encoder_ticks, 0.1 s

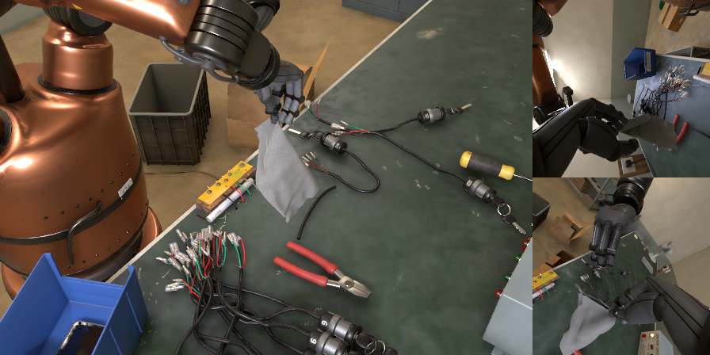R joints -35 55 -22 60 38 64 -82, 532 136 272, 0 2 -100, 1 100 2, 0, tips 12 34 105, 18 43 106, 3 40 107, -11 38 102. L joints 84 41 86 119 -15 30 -106, 457 202 263, 60 -15 -79, 3 99 -17, 27, tips 13 -20 104, 17 -59 105, 3 -59 105, -11 -60 102. Torso joints 78. Camera 933 -371 755, -47 55 -69, 79 61 -5
1645,2677,1801,2734,2486,2775,1114,0,12,34,105,18,43,106,3,40,107,-11,38,102,3002,2519,3030,3399,1882,2393,845,27,13,-20,104,17,-59,105,3,-59,105,-11,-60,102,78

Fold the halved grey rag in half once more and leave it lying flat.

1668,2714,1818,2661,2474,2835,1087,0,15,56,97,17,32,101,4,33,103,-11,39,102,2976,2516,3029,3429,1841,2352,811,27,13,-20,104,17,-59,105,3,-59,105,-11,-60,102,78
